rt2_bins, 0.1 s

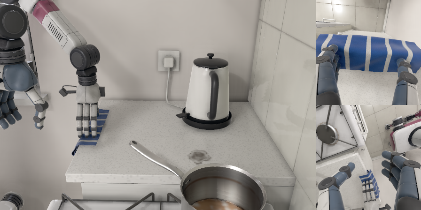R 508 -174 1083, 0 0 -100, -96 27 0, 60, tips 0 -40 145, 23 38 147, 0 38 147, -23 38 147. L 593 112 927, 1 0 -100, 0 100 0, 126, tips 0 76 145, 23 -73 147, 0 -74 146, -23 -74 147. Camera 843 -807 1416, -2 91 -41, 100 2 0

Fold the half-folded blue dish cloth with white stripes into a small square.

0 128 128 128 128 128 128 134 128 128 128 128 128 128 128 128 128 128 128 128 128 128 128 128 128 128 0 128 128 128 128 128 128 128 128 128 128 128 128
